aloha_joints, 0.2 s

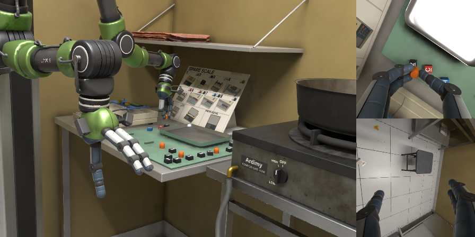R joints 35 -22 118 0 -100 0, 336 -398 148, 48 -34 -81, 66 -47 58, 126, tips 0 -75 146, 12 74 147, -12 74 147. L joints 60 13 70 9 -113 15, 303 585 69, 6 15 -99, -26 -95 -16, 9, tips 0 13 144, 12 -13 146, -12 -13 146. Torso joints 843. Base. Camera 498 -1076 423, -8 97 -21, 99 9 5
[1.051, 0.234, 1.216, 0.150, -1.970, 0.264, 0.07, 0.000, 0.013, 0.144, 0.012, -0.013, 0.146, -0.012, -0.013, 0.146, 0.609, -0.389, 2.059, 0.002, -1.742, 0.006, 1.00, 0.000, -0.075, 0.146, 0.012, 0.074, 0.147, -0.012, 0.074, 0.147, 0.843, 0.000, 0.000, 0.000]

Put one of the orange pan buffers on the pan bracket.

[1.215, 0.223, 1.308, 0.317, -1.964, 0.595, 0.00, 0.000, 0.006, 0.141, 0.012, -0.006, 0.144, -0.012, -0.006, 0.144, 0.607, -0.388, 2.058, 0.002, -1.742, 0.007, 1.00, 0.000, -0.075, 0.146, 0.012, 0.074, 0.147, -0.012, 0.074, 0.147, 0.844, 0.000, 0.000, 0.000]
